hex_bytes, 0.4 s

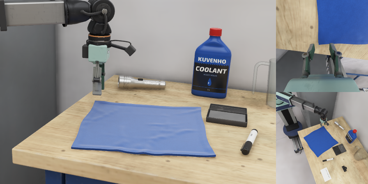R -101 328 1070, 0 100 0, -6 0 -100, 46. Camera 381, 1 30 95, 100 -5 0

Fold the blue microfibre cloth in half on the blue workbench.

80180089C80080181C9EE
